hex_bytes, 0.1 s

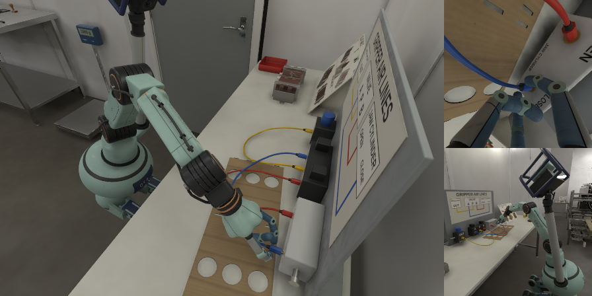R 112 557 261, 59 77 -25, 71 -64 -30, 31, tips 0 29 102, 19 11 147, -18 10 147. Base. Camera 618, 1 67 74, 100 -1 0

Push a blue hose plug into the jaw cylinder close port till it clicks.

7FD7E47F9800800800C76800800800800800800800800800800800800
